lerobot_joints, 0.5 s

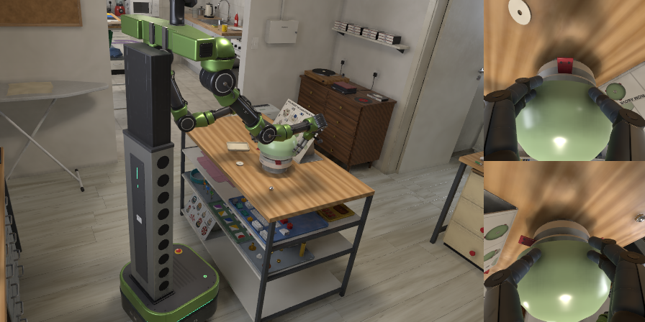R joints 13 38 58 43 -78 147, 695 -237 165, -19 38 -91, -89 -45 0, 71, tips 0 -45 146, 12 44 147, -12 43 146. L joints -19 15 94 -5 -63 -137, 619 -12 160, 10 -41 -91, 97 24 0, 75, tips 0 46 145, 12 -40 147, -12 -51 146. Torso joints 717. Base. Camera -932 -1410 1093, 63 62 -47, 73 -68 9
{"right_j1.pos": 12.6, "right_j2.pos": 38.2, "right_j3.pos": 58.4, "right_j4.pos": 42.6, "right_j5.pos": -77.8, "right_j6.pos": 147.4, "right_grip.pos": 56, "right_thumb_x.pos": 0.0, "right_thumb_y.pos": -44.8, "right_thumb_z.pos": 145.6, "right_index_x.pos": 11.5, "right_index_y.pos": 44.2, "right_index_z.pos": 146.6, "right_middle_x.pos": -11.5, "right_middle_y.pos": 42.6, "right_middle_z.pos": 146.3, "left_j1.pos": -19.4, "left_j2.pos": 15.3, "left_j3.pos": 93.8, "left_j4.pos": -5.0, "left_j5.pos": -63.4, "left_j6.pos": -137.4, "left_grip.pos": 59, "left_thumb_x.pos": 0.0, "left_thumb_y.pos": 46.1, "left_thumb_z.pos": 145.3, "left_index_x.pos": 11.5, "left_index_y.pos": -40.2, "left_index_z.pos": 146.6, "left_middle_x.pos": -11.5, "left_middle_y.pos": -50.8, "left_middle_z.pos": 146.0, "t1.pos": 717.0, "forward.pos": 0.0, "left.pos": 0.0, "turn_left.pos": 0.0}

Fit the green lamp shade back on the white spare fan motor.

{"right_j1.pos": 11.9, "right_j2.pos": 38.3, "right_j3.pos": 56.8, "right_j4.pos": 43.2, "right_j5.pos": -76.7, "right_j6.pos": 147.4, "right_grip.pos": 44, "right_thumb_x.pos": 0.0, "right_thumb_y.pos": -43.8, "right_thumb_z.pos": 145.6, "right_index_x.pos": 11.5, "right_index_y.pos": 44.2, "right_index_z.pos": 146.5, "right_middle_x.pos": -11.5, "right_middle_y.pos": 29.2, "right_middle_z.pos": 145.3, "left_j1.pos": -19.6, "left_j2.pos": 15.9, "left_j3.pos": 92.2, "left_j4.pos": -3.8, "left_j5.pos": -61.5, "left_j6.pos": -137.8, "left_grip.pos": 47, "left_thumb_x.pos": 0.0, "left_thumb_y.pos": 41.2, "left_thumb_z.pos": 145.3, "left_index_x.pos": 11.5, "left_index_y.pos": -40.4, "left_index_z.pos": 146.5, "left_middle_x.pos": -11.5, "left_middle_y.pos": -43.7, "left_middle_z.pos": 146.2, "t1.pos": 717.1, "forward.pos": 0.0, "left.pos": -0.2, "turn_left.pos": 0.0}
